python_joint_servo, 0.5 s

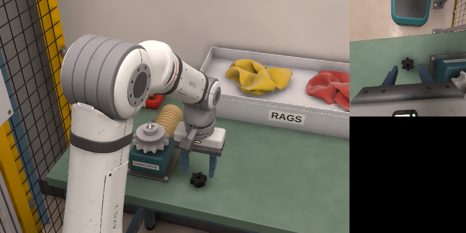R joints 1 13 116 0 51 -10, 498 -5 901, 0 0 -100, -15 99 0, 54. Torso joints 379. Camera -199 -291 1612, 72 36 -59, 44 -90 -2
arm.servo_j([0.013, 0.230, 2.028, 0.002, 0.882, -0.170])
arm.gripper.move(0.054)
torso.move(0.379)

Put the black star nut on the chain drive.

arm.servo_j([0.013, 0.267, 2.056, 0.002, 0.816, -0.170])
